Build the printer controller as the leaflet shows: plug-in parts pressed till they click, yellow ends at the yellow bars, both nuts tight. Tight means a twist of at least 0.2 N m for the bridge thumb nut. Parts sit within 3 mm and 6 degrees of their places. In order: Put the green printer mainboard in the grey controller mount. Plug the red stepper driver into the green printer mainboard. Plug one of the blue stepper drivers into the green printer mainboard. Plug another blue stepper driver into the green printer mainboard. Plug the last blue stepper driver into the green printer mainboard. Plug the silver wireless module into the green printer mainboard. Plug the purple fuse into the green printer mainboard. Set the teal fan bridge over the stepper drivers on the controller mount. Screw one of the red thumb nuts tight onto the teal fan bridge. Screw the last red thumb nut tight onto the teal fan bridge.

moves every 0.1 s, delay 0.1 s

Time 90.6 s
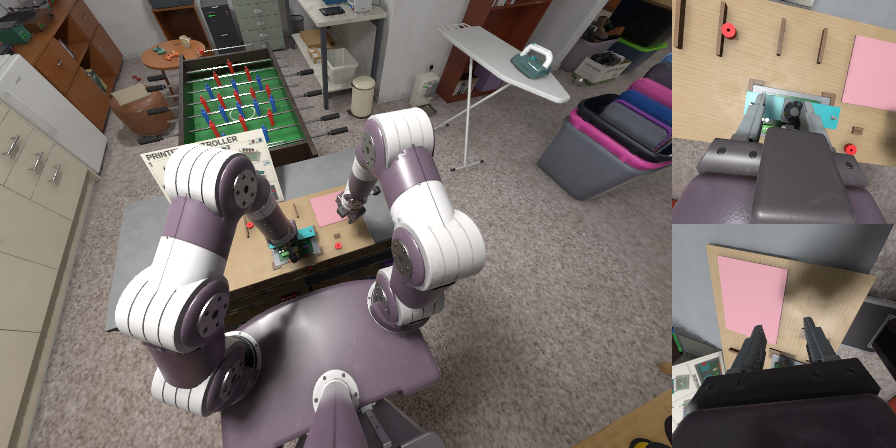C559 R511675359493596526563524426052e523556316 L453672344481586547594502533051e460556298

hold
hold
L501499499
hold
hold
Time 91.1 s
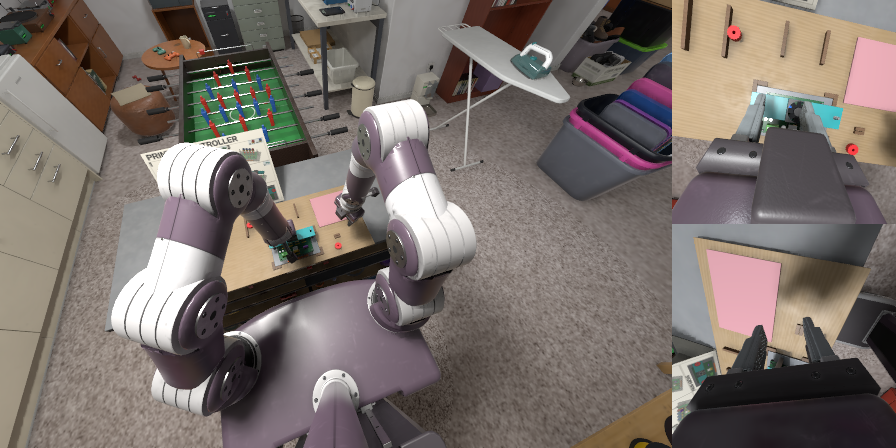C559 R510675358493597524563523426052e521555319 L452672343481586547594503534051e459555297

hold
R497502492498500500500e498502498 L492498496
R488510474490500498500e490506498 L474494492499500501500e481492499
R481517461484499496500 L458490488e470490496
R474525451480499496500 L451491485499499501500e466490493
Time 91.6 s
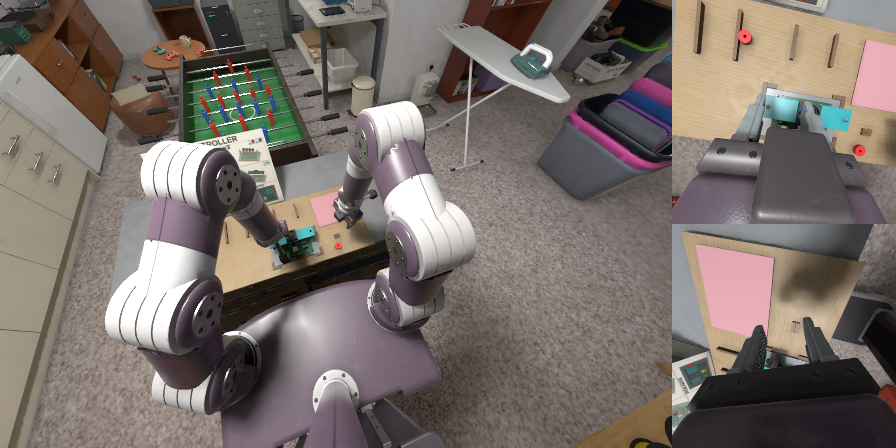C559 R509677354496598519563517424052e520555319 L445670341480587546594504533051e455554297

R477527458484499497500 L449493485
R489521478492500498500 L450494485499499502500
R497515492 L452495485498499502500
R501508497 L453496485498499502500
R501503498 L453498486499498502500
